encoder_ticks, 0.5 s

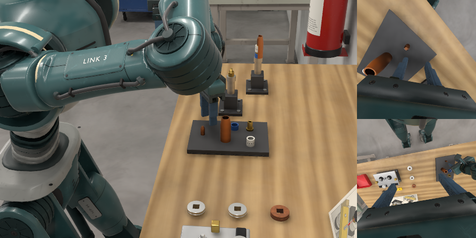R joints 103 18 -60 114 -62 114 -74, 285 -44 372, 0 0 -100, 0 100 0, 110. L joints -63 141 31 122 87 -44 99, 358 218 46, 0 0 -100, -43 90 0, 44. Torso joints 446. Base. Camera 387 -890 695, -9 86 -51, 100 8 -4
3221,2255,1365,3348,1338,3347,1200,110,1331,3657,2400,3441,3041,1543,3177,44,446,0,0,2048

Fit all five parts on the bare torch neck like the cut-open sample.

3221,2255,1365,3347,1338,3347,1200,110,1330,3658,2414,3394,3094,1532,3111,44,446,0,0,2048
